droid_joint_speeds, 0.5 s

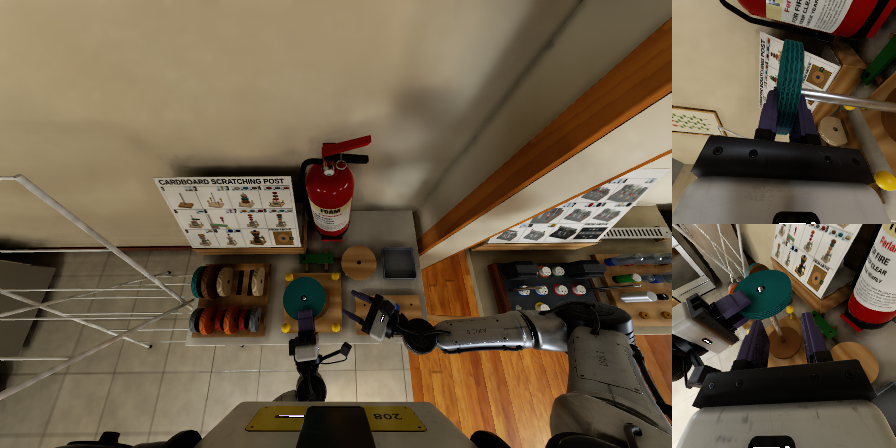R joints 34 51 -105 133 -56 -31 86, 233 -43 282, 42 86 -28, 90 -44 0, 42. L joints -30 19 -55 114 -108 -65 10, 206 83 244, 99 12 0, 0 0 -100, 17. Torso joints 536. Base. Head 0 69. Camera 216 0 911, 36 0 -93, 0 -100 0

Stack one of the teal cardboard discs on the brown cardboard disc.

[0.00, 0.00, 0.00, 0.00, 0.00, 0.00, 0.00, 0.55, 0.02, -0.01, 0.00, -0.08, -0.01, -0.02, 0.07, 0.88, 0.000, 0.000, 0.000, 0.000, 0.00, 0.00]
